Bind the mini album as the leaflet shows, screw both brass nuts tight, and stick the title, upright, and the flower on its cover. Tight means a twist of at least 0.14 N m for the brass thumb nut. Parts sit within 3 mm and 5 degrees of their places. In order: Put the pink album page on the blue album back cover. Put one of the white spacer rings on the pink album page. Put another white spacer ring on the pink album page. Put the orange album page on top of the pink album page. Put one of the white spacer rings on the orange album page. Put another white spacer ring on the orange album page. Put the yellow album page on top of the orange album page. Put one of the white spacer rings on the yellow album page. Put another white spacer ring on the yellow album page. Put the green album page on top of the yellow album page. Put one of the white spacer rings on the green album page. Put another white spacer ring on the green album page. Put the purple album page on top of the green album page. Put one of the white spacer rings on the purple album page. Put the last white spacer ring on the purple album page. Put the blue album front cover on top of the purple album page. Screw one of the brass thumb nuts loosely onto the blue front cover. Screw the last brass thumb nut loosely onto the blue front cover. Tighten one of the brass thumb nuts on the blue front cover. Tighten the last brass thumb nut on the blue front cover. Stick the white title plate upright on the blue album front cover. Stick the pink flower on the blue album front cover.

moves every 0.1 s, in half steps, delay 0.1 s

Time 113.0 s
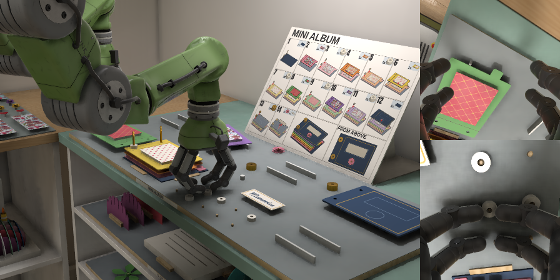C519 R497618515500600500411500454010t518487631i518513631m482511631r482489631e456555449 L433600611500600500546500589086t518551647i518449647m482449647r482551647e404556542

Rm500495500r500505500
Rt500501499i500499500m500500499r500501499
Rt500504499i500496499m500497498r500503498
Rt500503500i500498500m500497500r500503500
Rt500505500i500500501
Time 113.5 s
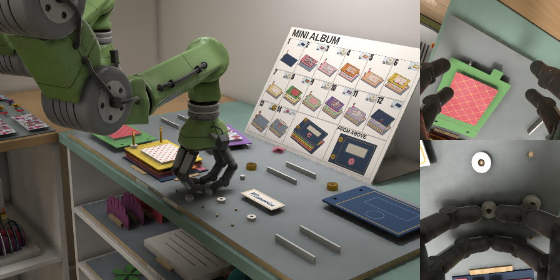C519 R497618514500600500411500454010t518486630i518512630m482508630r482493630e456555449 L433600611500600500546500589086t518551647i518449647m482449647r482551647e404556542

Rt500502499i500497498m500499499r500502499
R500498498t500503498i500494496m500496496r500505496
R500490498t500503497i500492495m500495495
R500476498t500505497i500491496m500494496r500506496
R500458498m500494497
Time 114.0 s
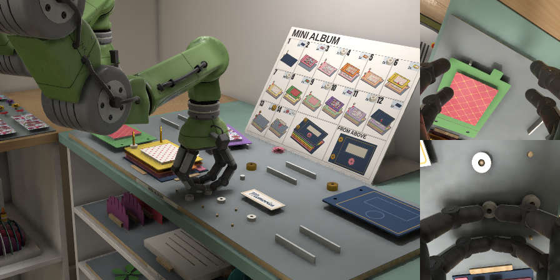C519 R497617515500600500411500454009t518487631i518512630m482506630r482494630e456555449 L433600611500600500546500589086t518551647i518449647m482449647r482551647e404556542

R498442498
R496426502i500492496
R492420512
R480438542
R466464574498500500500
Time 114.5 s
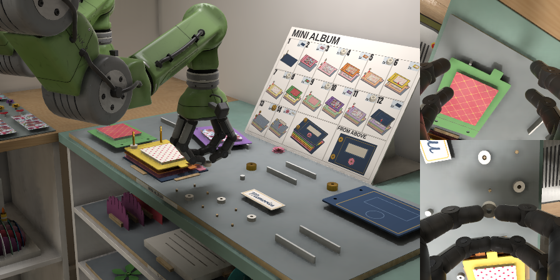C519 R496601516500600501411501454009t518487631i518512631m482506630r482494630e457551450 L432600611500600500546500589086t518551647i518449647m482449647r482551647e404556542

R457484594
R453494600
R451498602
R451498600
R451498600
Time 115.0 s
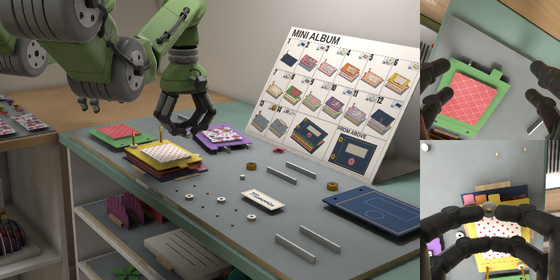C519 R486597539501600499411500454009t518487631i518512631m482506630r482494630e461548468 L433600611500600500546500589086t518551647i518449647m482449647r482551647e404556542

R451498600
R453498600
R455498598
R459498586
R468498568
